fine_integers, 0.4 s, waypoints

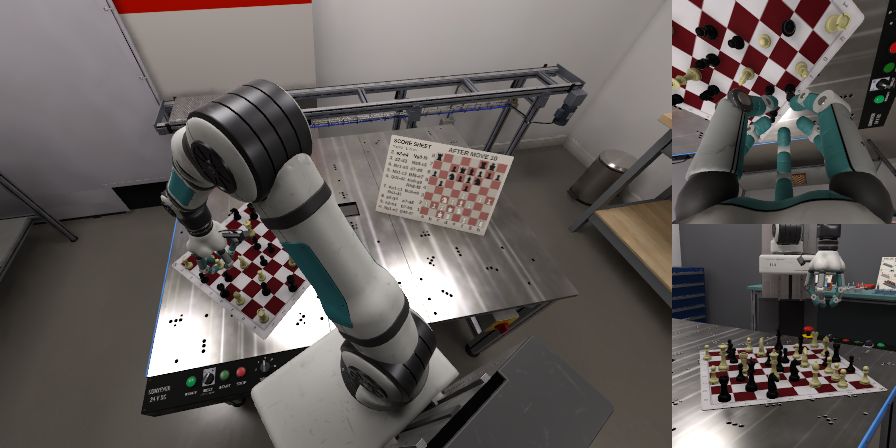R 547 155 189, 0 0 -100, 0 100 0, 34, tips 0 -25 147, 24 -8 147, 15 20 146, -15 20 146, -24 -8 147. Base. Camera 6 143 902, 50 -36 -79, -58 -81 0
54653,15548,18853,-3,-31394,0,3390,0,-2522,14691,2375,-762,14667,1455,2011,14646,-1453,2011,14646,-2374,-764,14667,0,0,0

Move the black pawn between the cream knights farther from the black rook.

54651,15566,18845,1,-31412,-2,3435,0,-2527,14689,2412,-763,14680,1466,2045,14659,-1466,2045,14660,-2412,-765,14681,4619,-1821,-390
